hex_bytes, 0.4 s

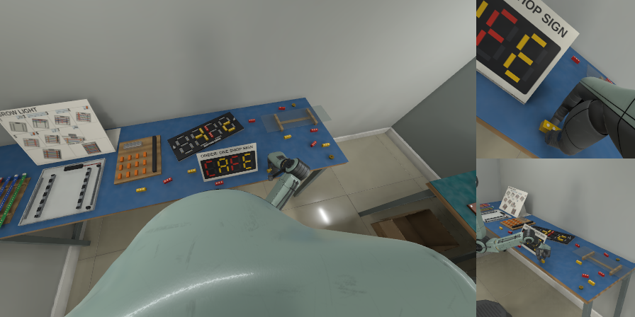R 182 776 396, 0 100 1, -23 -1 97, 0, tips 19 42 149, 21 70 151, 8 52 85, -13 49 75. Base. Camera 799, 0 86 51, 100 0 0

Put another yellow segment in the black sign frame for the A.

80080079F800800800FFF80080080080080080080180D7D780080D7EF800800800
